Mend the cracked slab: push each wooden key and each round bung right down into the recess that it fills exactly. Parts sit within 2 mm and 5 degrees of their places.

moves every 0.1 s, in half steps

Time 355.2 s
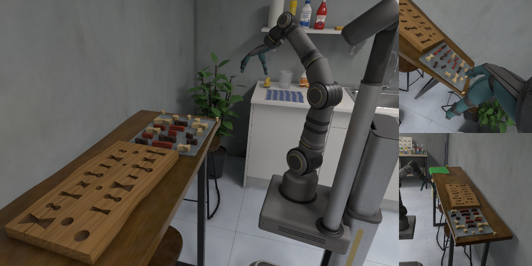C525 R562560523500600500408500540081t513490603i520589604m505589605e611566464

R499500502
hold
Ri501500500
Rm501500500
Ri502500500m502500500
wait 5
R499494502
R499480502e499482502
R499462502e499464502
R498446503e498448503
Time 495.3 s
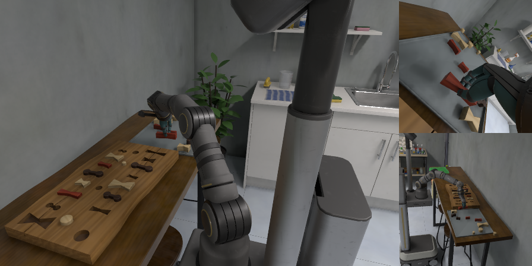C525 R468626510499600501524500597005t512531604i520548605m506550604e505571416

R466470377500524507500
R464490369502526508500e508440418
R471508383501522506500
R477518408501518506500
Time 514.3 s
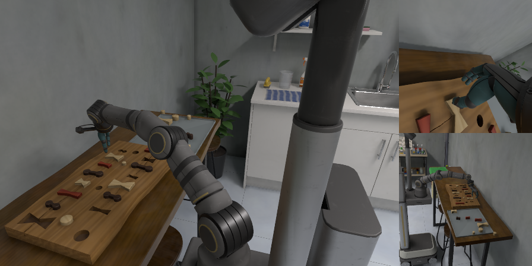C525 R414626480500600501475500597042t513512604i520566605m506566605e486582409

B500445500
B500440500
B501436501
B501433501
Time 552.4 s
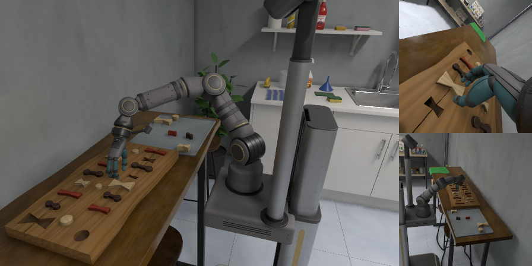C525 R442624434499600500468500405034t513516604i520563606m505562605e517567489

R544500650
R548498650499496497500
R556498645
R563498638
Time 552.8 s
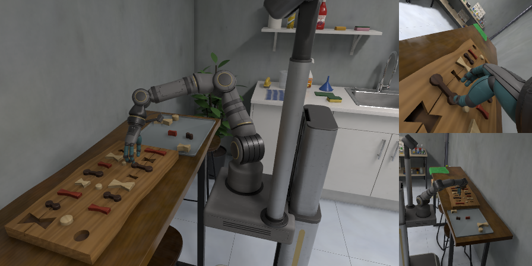C525 R450624457499600499470499405034t513516604i520563606m505562605e528567498

R570498633
R579498631500496500500
R586500624
R593502616501496498500
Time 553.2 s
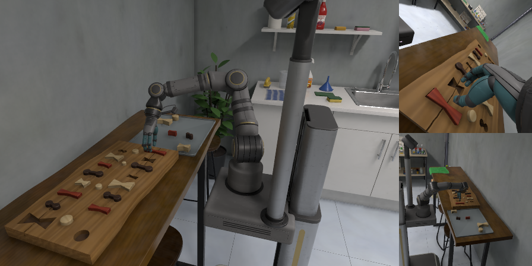C525 R462624478499600499471499404034t513516604i520563606m505562605e542567504

R597504612
R604506609501496498500e590514514
R609514605
R610524596
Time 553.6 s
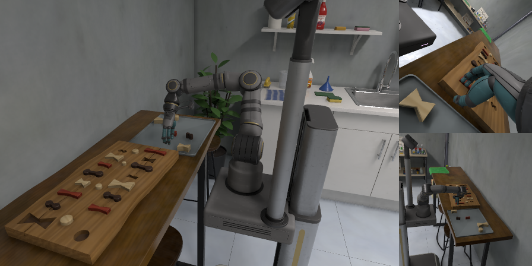C525 R476625493499600500472499404034t513516604i520563606m505562605e556569506

R593538577
R569546555
R542538531
hold
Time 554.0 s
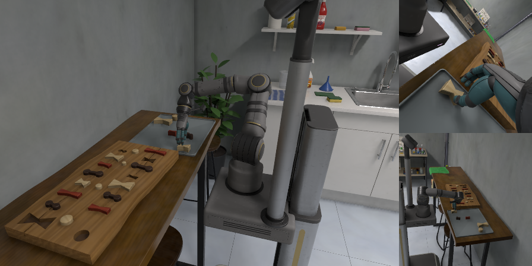C525 R489631503499600500473499404034t513516604i520563606m505562605e566571507

hold
R501502503
hold
hold
R498520499t500503500i500497500m500498500
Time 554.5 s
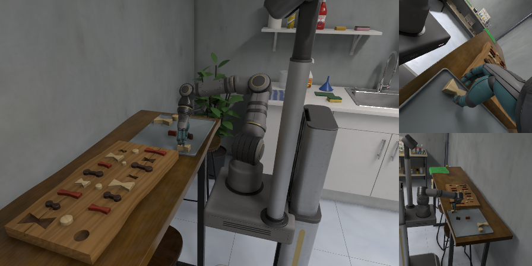C525 R490632504500600500473500404034t513516604i520563606m505562605e566572507

R499536497t500508500i500491500m500492500
R499538497t500512500i500488500m500489500
R501528498t500502500i500498500m500499500
Rt500507499i500496499m500497499
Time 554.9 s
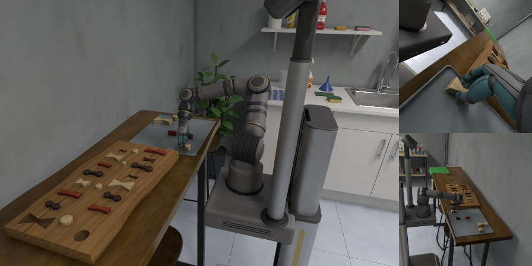C525 R490637503500600500473500404018t513524604i520554606m505555605e566573508

Rt500502500i500496500m500496500
Rt500503500i500495500m500496500
Rt500498500i500499500m500496500
Rt500505499i500498499m500500499
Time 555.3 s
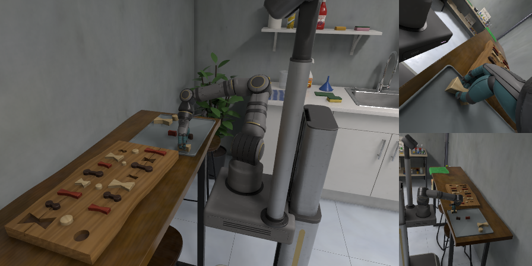C525 R490638503500600500473500404015t513524605i520552606m505552605e566573508

Rt501512496i499496498m500498498
R498498499t502518494i499493497m500496497
R500482500t502515495m500494498
R497460498i499492498
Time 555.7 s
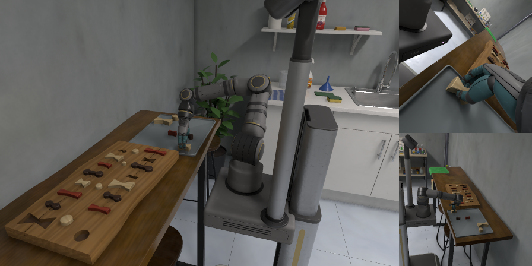C525 R490636503500600500473500404011t513528604i520551605m506552604e566573508

R485432486
R466414467499502497500
R441424440499502494500i499492497
R418446416498502492500
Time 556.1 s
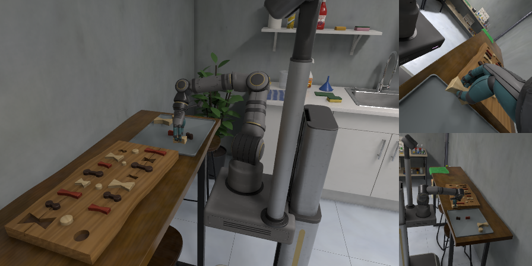C525 R485625498501600500472500404011t513528604i520551605m506552605e564569505

R402472399496502491500
R395488392496502491500
R392498393496504491500
R395506397496504491500
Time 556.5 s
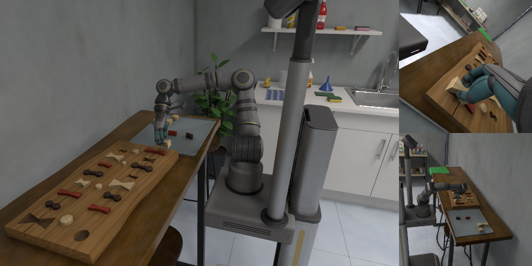C525 R468622481507600498471500404011t513528604i520551605m506552605e548567504

R408512410
R426516426498502496500
R452514452
hold
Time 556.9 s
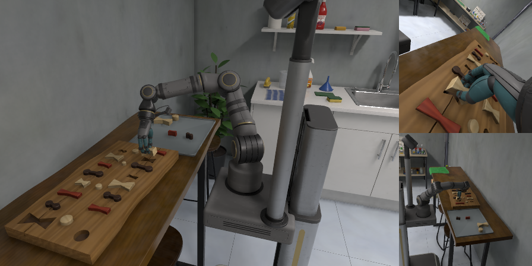C525 R457624470510599497470500405011t513528604i520551605m506552605e534568503

hold
hold
hold
hold
R502516501498504503500
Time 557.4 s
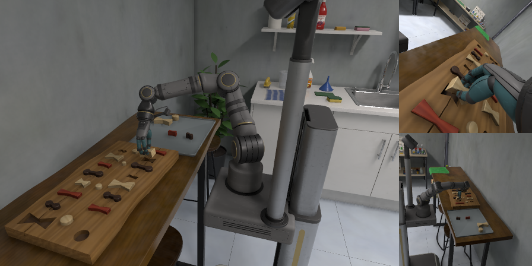C525 R457625469510599497470500405011t513528604i520551605m506552605e533568503

R503530502497508508500
R503532502
R501524503
R497514501501502503500
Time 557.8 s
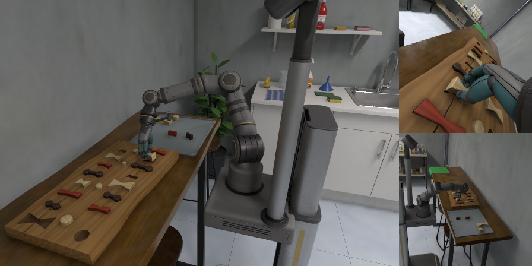C525 R457629469506600495467498406011t513528604i520551605m506552605e535569504

R497508501501500506500
R500506500504500512500t503514495m499493497
R504506500507500519500
R507506500506500518500
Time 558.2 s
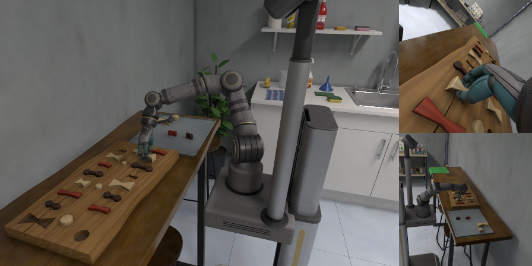C525 R457631469500600498467498406011t513528604i520551605m505552605e537568504

R504504500504500512500
hold
hold
hold
hold
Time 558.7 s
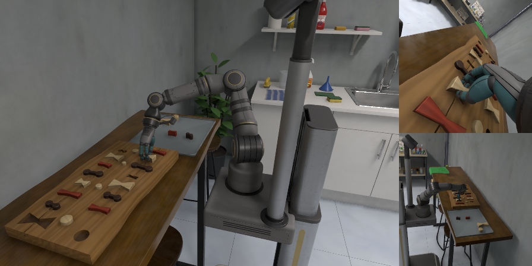C525 R457631469496600499467498406011t513528604i520551605m505552605e540568504

R499502502t501507498i499496499m500497499
R497506501t500499500i500499500m500499500
Ri500501500m500501500
R500500500t500499500i500502500m500502500
R499486497500500496500t500499500i500503500m500503500
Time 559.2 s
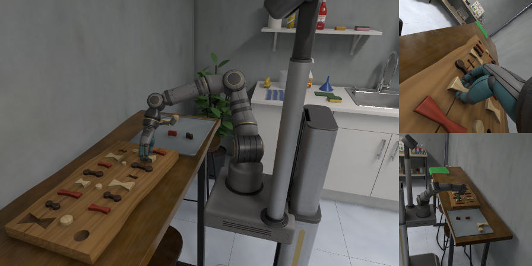C525 R457632469496600499467498406015t513526604i520552605m506553605e539568504

R498474492501500491500t500498500i500503500m500503500
R493476481t500493500i500506500m500506500
R488486469t500494500m500504500
R489502472i500504500m500503500
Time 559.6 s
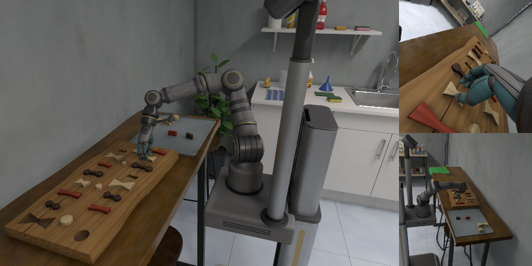C525 R457629467500600500467500406025t513521604i520558605m506559605e538567502

R493514481i500502500
hold
hold
hold
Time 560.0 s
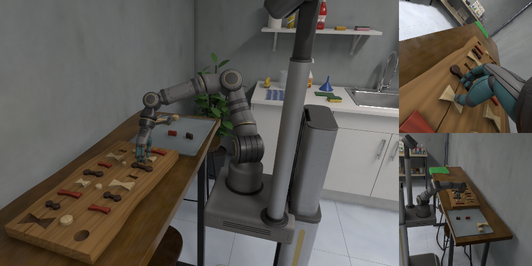C525 R456630464500600500467500406028t512519604i520560605m506559605e536567502

Rt500499501
hold
R499506502
R500502504
R502484513t501501500i500499500
R504466531
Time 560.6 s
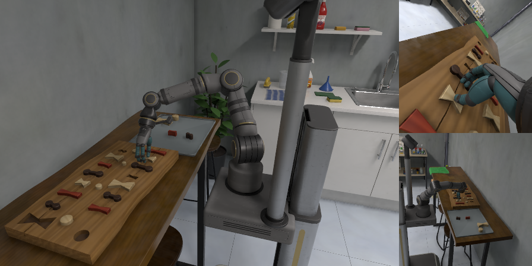C525 R456629465500600500467500406028t513519605i520559605m506559605e536567502

R514458565
R523466599
R530482627500498500500
R533492640
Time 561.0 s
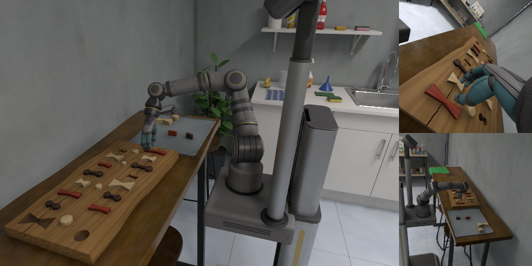C525 R459624480499600500467499406027t513519604i520559605m506559605e541567504

R532498645
R533500648500496500500
R536500647
R538498648
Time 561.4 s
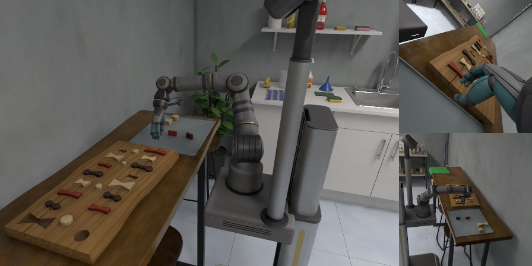C525 R465623503499600499469499405027t513519604i520559605m506559605e544572509

R538498648501498498500
R539502646
R536512643501498498500
R536526635501498498500
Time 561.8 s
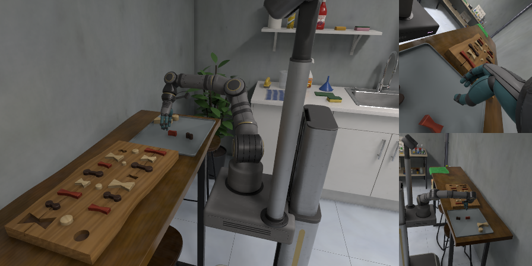C525 R470624524499600499470499405027t513519604i520559605m506559605e543578514

R529542610
R521552579
R512544545503498499500
R505526522
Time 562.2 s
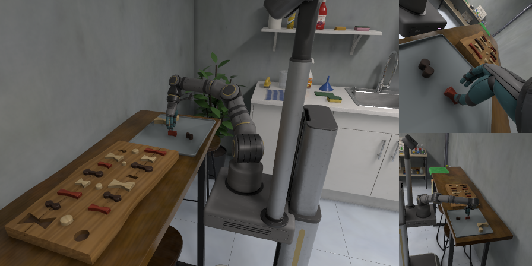C525 R474631539500600499471499404027t513519604i520559605m506559605e540585518

hold
hold
hold
hold
R499520502500502500500t500505500i500495500m500496500
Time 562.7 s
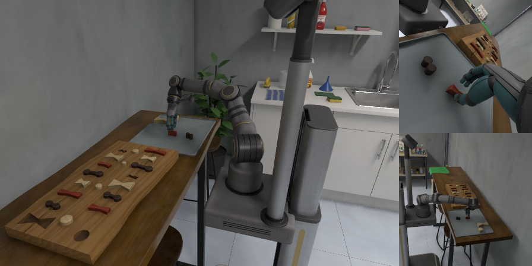C525 R474632540500600500471500404027t513519604i520559605m506559605e540586518

R498538503500504500500
R498540503i500495500m500496500e505518510
R496526502t499504500i500495500m500495500
R497512501t499504500i500495500
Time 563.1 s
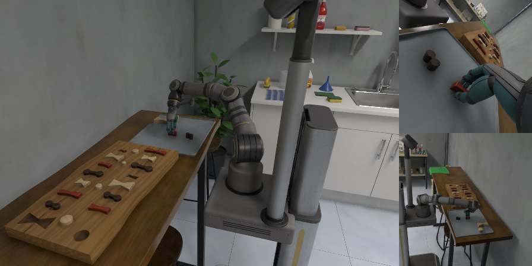C525 R474637540500600500469500405016t513525604i520552605m506554605e540588519

Rt500504500i500495500m500495500
Rt500504500i500496500m500495500
Rt500504500m500495500
Rt500505498i499497499m500498499
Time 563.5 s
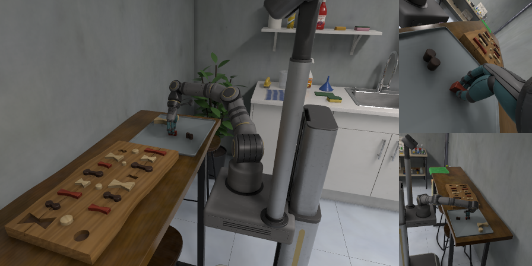C525 R474638540500600500469500405009t513528605i521549606m506549606e540589520

Rt501512496i498494498m499497498
R500498500t502516494i498492497m499495497
R498482499
R498460496i499491497m500493497
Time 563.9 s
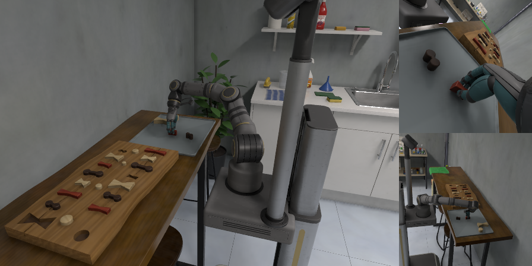C525 R474637540500600500469500405006t512530604i520548605m505549605e540588519

R493432481
R488412462499502497500
R479420428499504497500
R471442395498506496500
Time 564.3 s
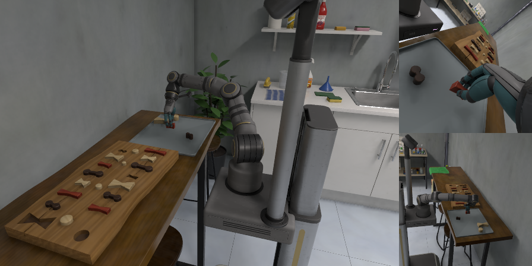C525 R472624533501600500468500405006t512530604i521547605m506549605e540583517

R468468374498506496500
R467482367497506493500e518456471
R468492362497506493500
R467498360496506495500
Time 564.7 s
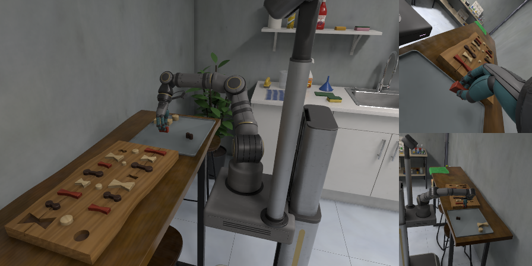C525 R467621512504600499465500406006t512530604i521547605m506549605e543575512

R465500358496506495500
R464502357498506496500
R463500359498506496500
R462502361498506496500
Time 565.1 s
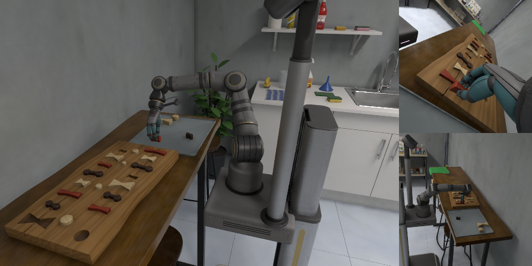C525 R461621490506600498462501408006t512530604i521547605m506549605e542569506

R462502361496506495500
R463504359496506495500
R463504359496506495500
R462504361498506496500
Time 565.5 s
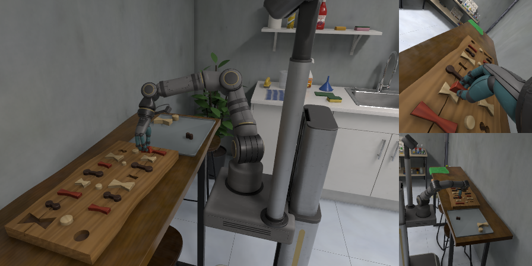C525 R455622467509599496459500409006t512530604i521547605m506549605e536566501

R462504361498506496500
R462506364497508498500
R466510380497506498500
R475516404
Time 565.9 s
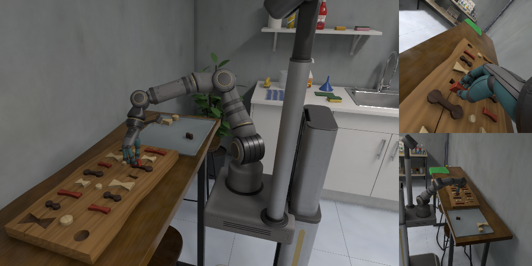C525 R450623446512599495456500410006t512530604i521547606m506549605e528565495

R483512440498502499500
hold
hold
hold
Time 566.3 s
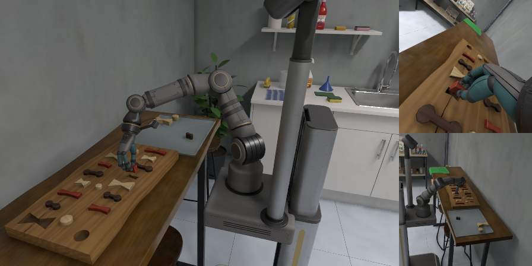C525 R448625441512599494455500411006t512530604i521547606m506549605e524565492

R500500500
hold
R500502500497500501500
R500516500492502497500
R500530500489504495500
R499534502489504495500t503515495i497491496m499494498
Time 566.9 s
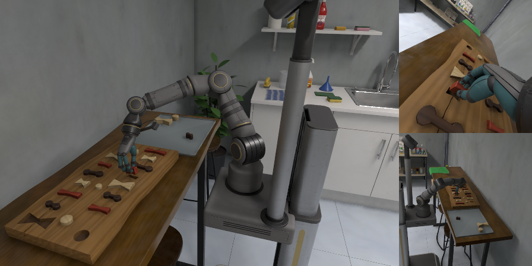C525 R448627440513599491455498411006t512530604i521547606m506549605e523566494

R497526501
R497514501497502501500
R498508503501500506500
R502506501508500514500
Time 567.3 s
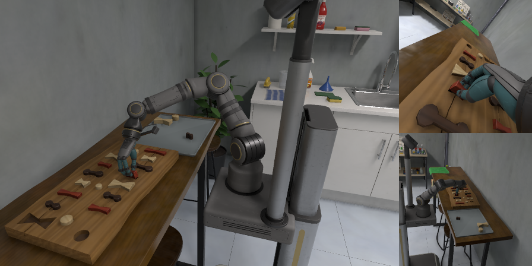C525 R448630440513598488454496412006t513530604i519548605m505548605e522568495

R506506499512500522500
R506506499511500521500
hold
hold
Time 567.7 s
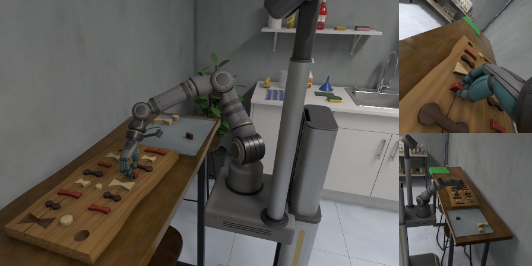C525 R448631440503600494454496411006t513529604i519547605m505548605e526565494

hold
hold
R499502502t502511496i499493498m500496498
R499504502t501504499i500498499m500499499
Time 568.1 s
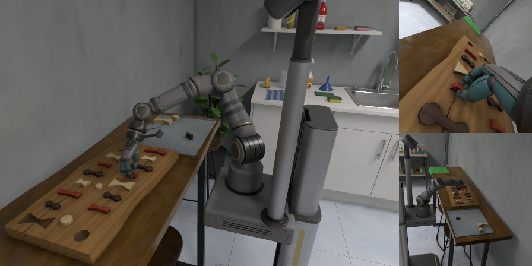C525 R448631440502600494454496411006t513529604i519548605m505548605e526565494

Rt500499500i500501500m500501500
R500500500502500501500t500499500i500501500m500501500
R499484497506500501500t500498500i500502500m500502500
R499472494511500505500t500498500i500502500m500502500
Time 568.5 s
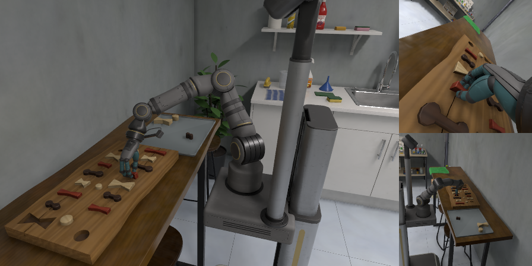C525 R448631440502600496454497411010t513527604i520550605m506551605e526564494

R493476484511500505500t500494500i500506500m500506500
R489488476t500495500i500506500
R489506479i500505500
R493514489i500503500m500502500
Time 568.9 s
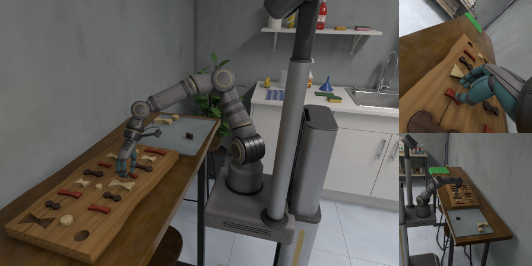C525 R447629437500600500454500411021t512522604i520556605m506556605e526562490

R498514496
hold
hold
hold
R500486512500504500500t501494500i500505500m500506500
